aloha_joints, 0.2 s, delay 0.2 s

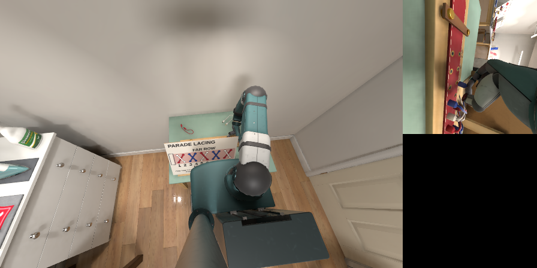R joints 17 84 75 79 118, 375 -75 50, -34 66 -66, -89 -46 0, 0, tips 18 35 106, 19 49 108, 7 44 65. Torso joints 833. Base. Head -6 63. Camera 2 167 965, 45 -4 -89, -10 -100 0
[0.304, 1.463, 1.306, 1.385, 2.063, 0.00, 0.018, 0.035, 0.106, 0.019, 0.049, 0.108, 0.007, 0.044, 0.065, 0.833, 0.000, 0.000, 0.000, -0.098, 1.101]

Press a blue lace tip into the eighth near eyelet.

[0.312, 1.476, 1.283, 1.396, 2.063, 0.00, 0.019, 0.042, 0.103, 0.021, 0.042, 0.103, 0.007, 0.044, 0.066, 0.833, 0.000, 0.000, 0.000, -0.099, 1.100]
